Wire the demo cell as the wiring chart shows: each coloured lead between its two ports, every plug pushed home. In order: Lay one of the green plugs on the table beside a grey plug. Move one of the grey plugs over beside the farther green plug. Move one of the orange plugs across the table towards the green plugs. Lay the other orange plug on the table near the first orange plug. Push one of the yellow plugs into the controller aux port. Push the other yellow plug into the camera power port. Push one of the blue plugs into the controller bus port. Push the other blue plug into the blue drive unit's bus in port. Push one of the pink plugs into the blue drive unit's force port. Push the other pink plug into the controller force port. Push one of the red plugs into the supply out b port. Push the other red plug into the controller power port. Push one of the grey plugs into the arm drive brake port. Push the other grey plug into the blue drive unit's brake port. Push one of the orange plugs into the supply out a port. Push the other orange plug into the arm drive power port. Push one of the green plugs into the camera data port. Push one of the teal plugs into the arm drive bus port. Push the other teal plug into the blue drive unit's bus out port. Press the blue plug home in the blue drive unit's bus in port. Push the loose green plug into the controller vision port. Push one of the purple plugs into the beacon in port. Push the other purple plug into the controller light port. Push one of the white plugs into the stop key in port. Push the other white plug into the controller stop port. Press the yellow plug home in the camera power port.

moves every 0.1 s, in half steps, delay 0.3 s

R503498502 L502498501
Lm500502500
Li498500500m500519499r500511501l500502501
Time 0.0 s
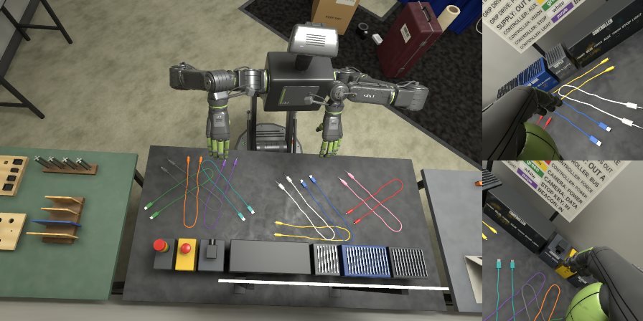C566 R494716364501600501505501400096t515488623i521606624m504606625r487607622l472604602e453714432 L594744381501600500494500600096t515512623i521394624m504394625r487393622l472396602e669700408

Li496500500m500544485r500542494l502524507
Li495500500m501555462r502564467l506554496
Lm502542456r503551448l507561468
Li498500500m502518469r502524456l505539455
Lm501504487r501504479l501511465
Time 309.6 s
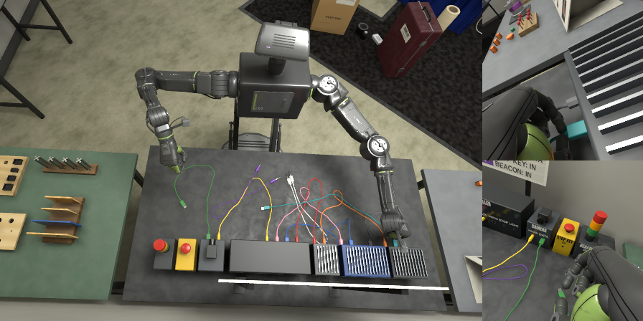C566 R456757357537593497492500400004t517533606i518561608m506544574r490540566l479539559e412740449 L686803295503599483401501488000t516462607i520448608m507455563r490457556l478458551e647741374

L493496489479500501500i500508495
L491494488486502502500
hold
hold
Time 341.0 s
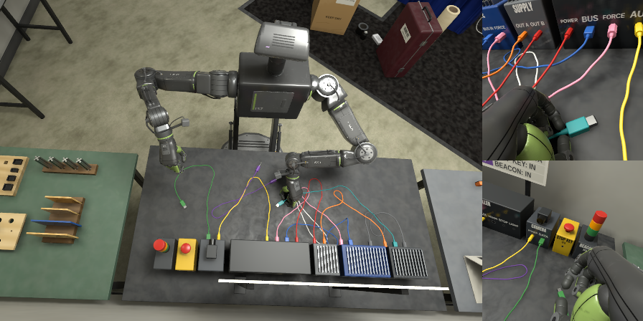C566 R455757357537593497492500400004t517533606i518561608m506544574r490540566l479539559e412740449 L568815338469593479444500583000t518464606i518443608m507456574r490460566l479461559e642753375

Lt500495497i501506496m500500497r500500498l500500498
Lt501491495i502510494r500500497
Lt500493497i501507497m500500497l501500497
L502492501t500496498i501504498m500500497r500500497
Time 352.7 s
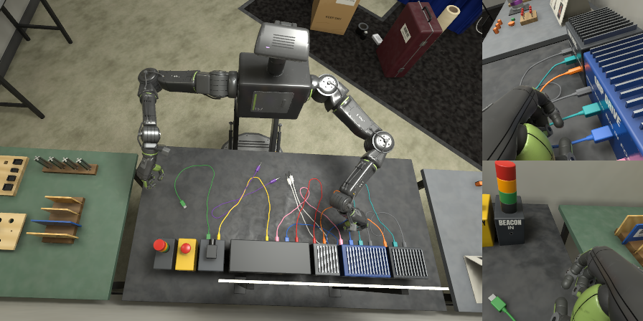C566 R423784346529593477436501423004t517533606i518561608m506544574r490540566l479539559e414746453 L638795304502592462400500496006t518468607i518438608m506456573r490459565l478461559e653740379

R478518493499516502500e495488486 L548480618500564500500
L548486618500562500500
L545488611500558500500
R499498502 L541490600500554500500
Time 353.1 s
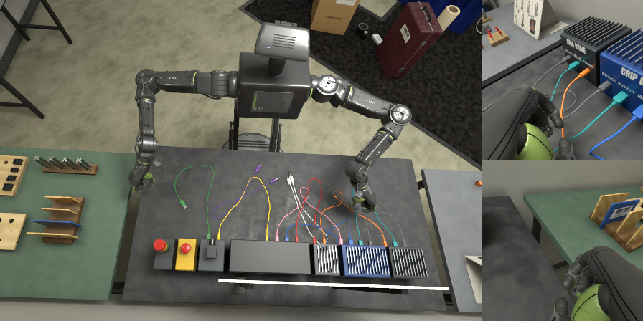C566 R411794342523593471420500439004t517533606i518561608m506544574r490540566l479539559e412743449 L645788326486593465407500537005t518468607i518439608m507456574r490460566l478461560e672733407

L534492580500544500500
R500500500 L526494558500532500500e482478585
L515496529500518500500e488490544
hold
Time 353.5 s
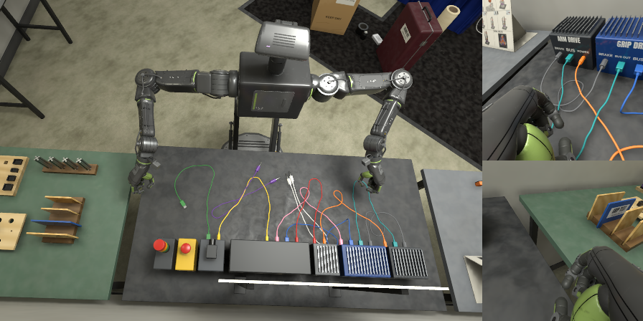C566 R411793343522593470420500440004t517533606i518561608m506544574r490540566l479539559e412743448 L653785349474593474430500571005t518468607i518439608m507456574r490460566l478461560e678725445

hold
hold
hold
hold
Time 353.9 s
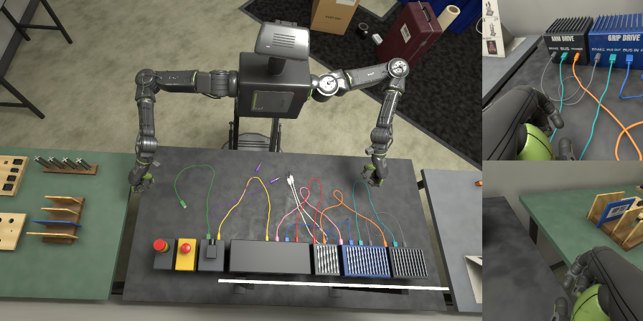C566 R411793343522593470420500440004t517533606i518561608m506544574r490540566l479539559e412743448 L656785355471593477439501579005t518468607i518439608m507456574r490460566l478461560e675721457

R500500497
hold
hold
hold
B500501500
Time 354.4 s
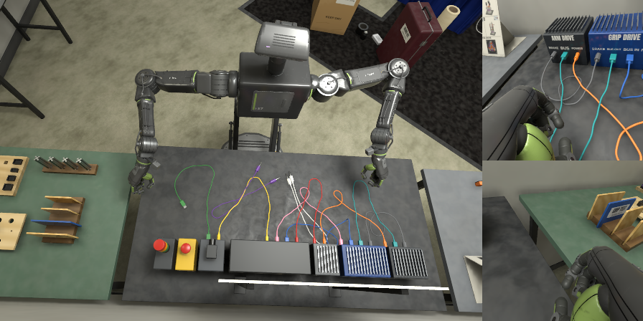C566 R411794342522593470420500440004t517533606i518561608m506544574r490540566l479539559e412743448 L656785355471593477438500579005t518468607i518439608m507456574r490460566l478461560e675721456

B499508500
B499520500
B498534500
L513504500500500503500 B497545500
B496552500
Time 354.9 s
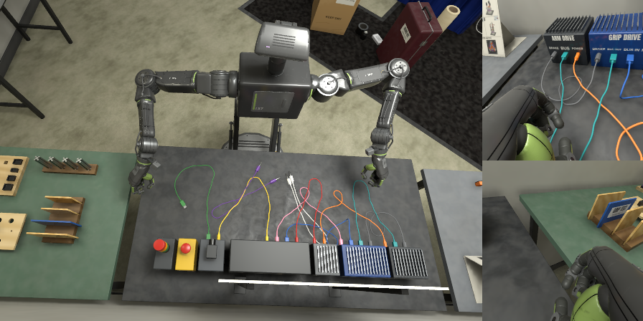C566 R412794342522593470420500440004t517533606i518561608m506544574r490540566l479539559e413743448 L656785355471593477438500579005t518468607i518439608m507456574r490460566l478461560e677721457

L504500501 B496554499
B496552499
B497545500
B498535500
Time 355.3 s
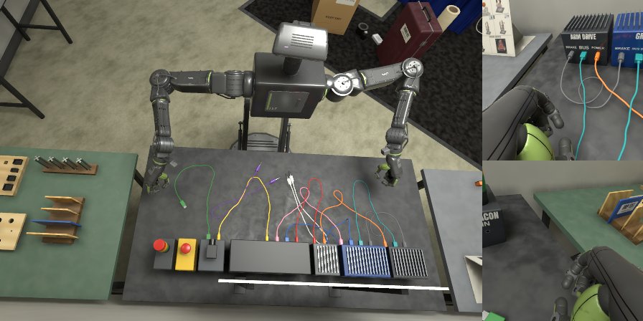C566 R430793343522593470420500440004t517533606i518561608m506544574r490540566l479539559e431743449 L675785356470593477438500579005t518468607i518439608m507456574r490460566l478461560e694721458

B499521500
hold
hold
hold
